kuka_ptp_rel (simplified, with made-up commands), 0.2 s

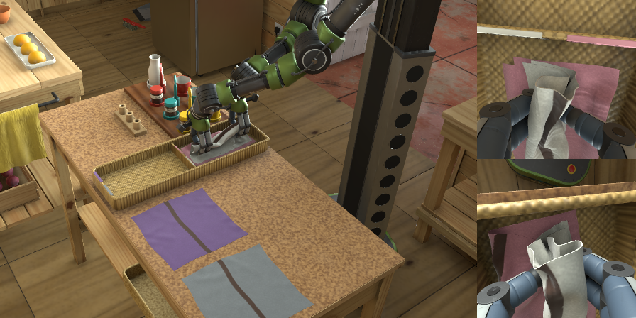R joints -34 7 71 -27 -86 -72, 435 -11 41, -7 20 -98, -33 92 21, 0, tips 0 -4 142, 12 7 144, -12 6 145. L joints -15 27 41 37 -52 105, 586 42 33, -3 8 -100, 34 -94 -8, 0, tips 0 3 141, 12 -6 144, -12 -8 145. Torso joints 806. Base. Camera 904 1535 1183, -23 -75 -61, -96 26 3

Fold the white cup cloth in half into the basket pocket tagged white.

R: SET_thumb({thumb_x 0.0, thumb_y -6.1, thumb_z 3.5})
R: SET_index({index_x 0.0, index_y 4.7, index_z 3.1})
R: SET_middle({middle_x 0.0, middle_y 5.3, middle_z 2.8})
L: PTP_REL {A1 0.04, A2 -0.01, A3 -0.02, A4 0.03, A5 0.00, A6 -0.06}
L: SET_thumb({thumb_x 0.0, thumb_y 6.5, thumb_z 4.5})
L: SET_index({index_x 0.0, index_y -4.8, index_z 2.4})
L: SET_middle({middle_x 0.0, middle_y -5.1, middle_z 2.7})
